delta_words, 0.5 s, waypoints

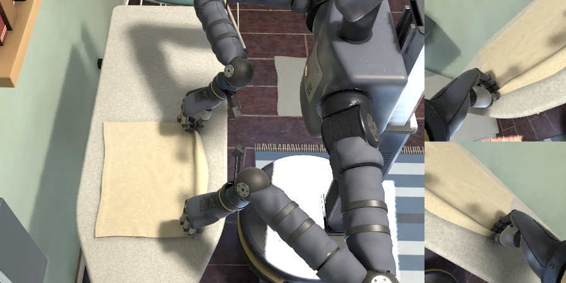R -35 1115 801, 0 100 0, -100 0 -6, 2, tips 15 48 124, 21 65 126, 4 64 125, -13 58 121, -28 59 109. L -21 1116 525, -1 100 -1, 100 1 5, 1, tips 16 -47 123, 21 -65 125, 4 -62 125, -13 -59 121, -27 -61 109. Camera 2011, 0 83 56, 100 0 0

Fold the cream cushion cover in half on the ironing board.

R left 32 up 66 away 12 cw 1 close 2t500506498i500492498m500497499r500500500l500500500 L left 34 up 67 away 16 tipright 1 close 1t501490496i500506499m500504499r500500500l500500500
